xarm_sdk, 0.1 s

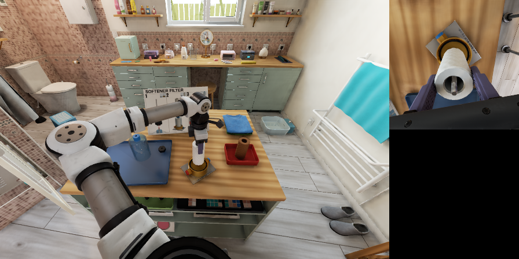R 706 -73 177, 0 0 -100, -100 -8 0, 57. Base. Head -6 40. Camera 255 -8 659, 76 -8 -64, -10 -100 0
arm.set_servo_cartesian([706.0, -73.0, 176.9, 179.9, -0.2, -85.5])
arm.set_gripper_position(442)
base.move(0.0, 0.0, 0.0)
head.move(-5.7, 40.0)

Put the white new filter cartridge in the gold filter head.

arm.set_servo_cartesian([706.0, -73.0, 165.9, 180.1, -0.1, -85.4])
arm.set_gripper_position(364)
base.move(0.0, -0.1, 0.0)
head.move(-5.9, 40.0)
